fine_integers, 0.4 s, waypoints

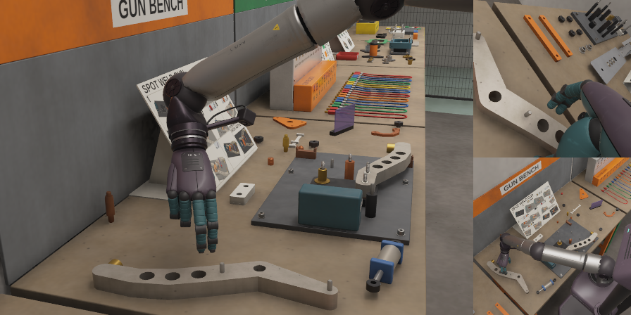R 611 281 88, 0 0 -100, -45 89 0, 67, tips 15 6 124, 24 88 126, 6 88 126, -10 40 66, -21 39 60. Base. Camera 301 1020 487, 31 -90 -32, -95 -32 -1
61098,28059,8759,7209,-30545,44,6667,1482,622,12448,2367,8772,12563,648,8806,12556,-997,4032,6618,-2143,3878,5979,0,0,0

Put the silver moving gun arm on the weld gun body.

59198,30262,6698,7217,-30592,-25,6685,1491,620,12446,2364,8821,12560,644,8825,12558,-1000,4033,6587,-2120,3873,5986,-4,0,0
